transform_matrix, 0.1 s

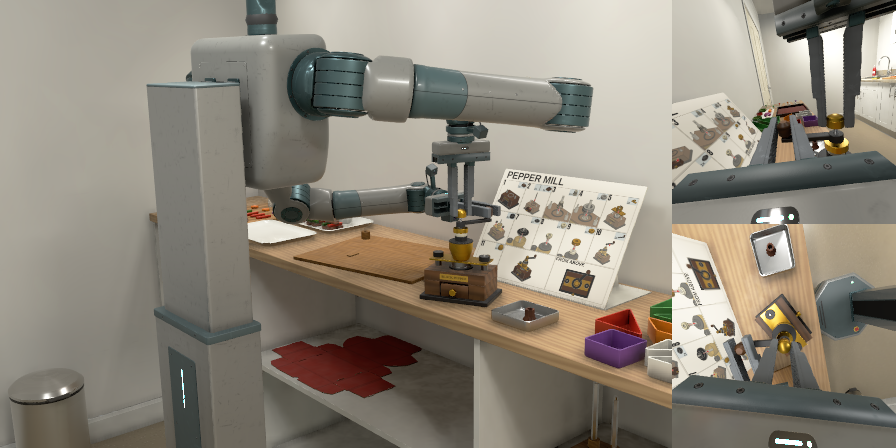R 514 -116 215, 0 0 -100, -92 40 0, 24. L 591 -141 204, -2 -100 0, -100 2 0, 22. Base. Camera -842 -1400 607, 59 78 -22, 79 -61 -3
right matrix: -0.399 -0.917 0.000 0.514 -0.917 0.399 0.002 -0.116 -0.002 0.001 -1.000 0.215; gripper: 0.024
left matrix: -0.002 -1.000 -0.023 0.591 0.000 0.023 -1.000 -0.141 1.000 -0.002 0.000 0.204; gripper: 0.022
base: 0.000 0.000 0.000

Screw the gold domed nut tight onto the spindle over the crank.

right matrix: -0.399 -0.917 0.000 0.513 -0.917 0.399 0.002 -0.116 -0.002 0.000 -1.000 0.212; gripper: 0.010
left matrix: -0.002 -1.000 -0.024 0.591 0.000 0.024 -1.000 -0.141 1.000 -0.002 0.000 0.204; gripper: 0.009
